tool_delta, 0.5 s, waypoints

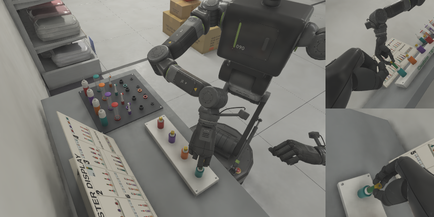R 150 627 363, -1 100 -3, -28 -3 -96, 6, tips 14 36 124, 23 57 126, 6 57 125, -10 43 56, -22 42 51. L 387 624 371, -79 61 -10, 62 77 -15, 0, tips 35 -65 102, 21 -42 64, 6 -40 64, -10 -38 59, -22 -37 55. Base. Camera 741, 1 72 70, 100 -2 0

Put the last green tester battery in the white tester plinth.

R500500502500500500494t502509497i498493497m500497499r500500500l501499500 L500500500500500500500t500500499i500500500m500500500r500500500l500500500 B500500500
